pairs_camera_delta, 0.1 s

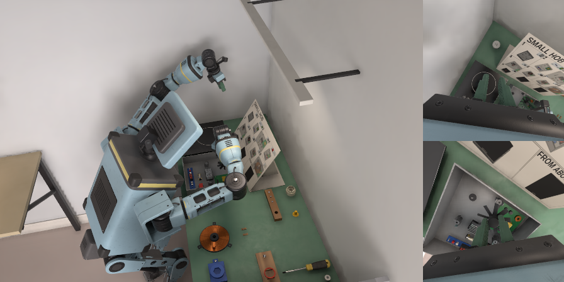R 67 111 1858, 9 73 68, 83 33 -45, 22. L 57 -288 1906, 34 59 73, 47 57 -67, 22. Base. Camera 1454, -8 -72 -68

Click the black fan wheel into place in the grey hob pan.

R: position x=-8 y=-28 z=+30 rotation rx=+0.8 ry=+1.4 rz=+1.4 grip=-22 | L: position x=+0 y=+0 z=+0 | base forward=+0 left=+0 turn_left=+0.0
